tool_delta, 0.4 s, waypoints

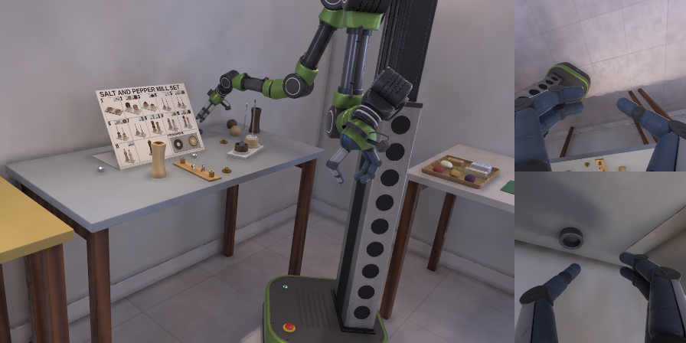R -219 511 2061, -56 82 -13, 3 -13 -99, 56, tips 0 -37 146, 12 35 147, -12 36 147. L 256 372 987, 0 100 0, -87 0 -49, 42, tips 0 30 129, 12 -29 131, -12 -29 131. Base. Camera 605, 3 35 94, 100 -9 0

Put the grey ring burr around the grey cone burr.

R506448538504498505501t500500500i500500500m500500500 L500500500500500501501t500500500i500500500m500500500 B500500500
